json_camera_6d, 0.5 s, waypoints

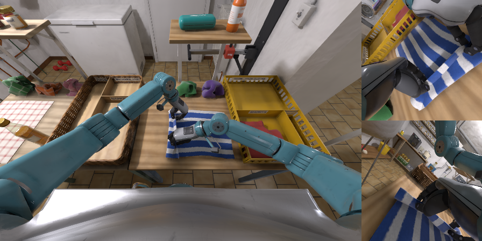R -20 105 561, -32 51 80, -95 -17 -27, 1, tips 16 42 122, 21 58 125, 4 58 124. L -25 -16 640, -32 51 80, -95 -17 -27, 3, tips 16 -35 124, 22 -52 124, 4 -53 125. Base. Head 0 57. Camera 580, 0 -54 -84
{"right": {"position": [-0.020, 0.105, 0.561], "rotation": [-0.001, 0.843, -0.538, -0.948, -0.172, -0.268], "gripper": 0.001, "thumb": [0.016, 0.042, 0.122], "index": [0.021, 0.058, 0.125], "middle": [0.004, 0.058, 0.124]}, "left": {"position": [-0.025, -0.016, 0.640], "rotation": [0.003, 0.845, -0.535, -0.948, -0.169, -0.272], "gripper": 0.003, "thumb": [0.016, -0.035, 0.124], "index": [0.022, -0.052, 0.124], "middle": [0.004, -0.053, 0.125]}, "base": [0.000, 0.000, 0.000], "head": [0.001, 1.000]}

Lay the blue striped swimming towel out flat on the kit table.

{"right": {"position": [-0.010, 0.116, 0.578], "rotation": [0.000, 0.842, -0.539, -0.941, -0.182, -0.284], "gripper": 0.000, "thumb": [0.017, 0.050, 0.119], "index": [0.020, 0.050, 0.122], "middle": [0.004, 0.055, 0.123]}, "left": {"position": [-0.013, -0.004, 0.656], "rotation": [0.003, 0.844, -0.536, -0.941, -0.179, -0.287], "gripper": 0.000, "thumb": [0.017, -0.048, 0.119], "index": [0.020, -0.045, 0.121], "middle": [0.005, -0.050, 0.123]}, "base": [0.000, 0.000, 0.000], "head": [0.001, 1.000]}
